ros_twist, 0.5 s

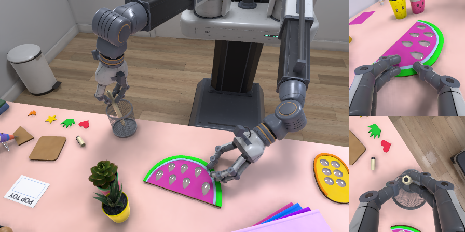R 687 -399 123, -4 -26 -97, -86 51 -10, 6, tips 0 -11 145, 12 12 147, -12 11 146. L 815 -70 25, 50 -72 -49, -87 -44 -24, 20, tips 0 19 145, 12 -18 147, -12 -18 147. Camera 1153 -91 606, -65 -16 -74, -20 98 -4

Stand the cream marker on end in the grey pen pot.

right_twist: {linear: {x: -0.001, y: -0.001, z: -0.005}, angular: {x: 0.00, y: 0.00, z: 0.00}}
right_gripper: {position: 0.000}
right_thumb: {thumb_x: 0.000, thumb_y: -0.003, thumb_z: 0.001}
right_index: {index_x: 0.000, index_y: 0.000, index_z: 0.000}
right_middle: {middle_x: 0.000, middle_y: 0.000, middle_z: 0.000}
left_twist: {linear: {x: 0.000, y: 0.000, z: 0.000}, angular: {x: 0.00, y: 0.00, z: 0.00}}
left_gripper: {position: 0.026}
left_thumb: {thumb_x: 0.000, thumb_y: 0.000, thumb_z: 0.000}
left_index: {index_x: 0.000, index_y: 0.000, index_z: 0.000}
left_middle: {middle_x: 0.000, middle_y: 0.000, middle_z: 0.000}
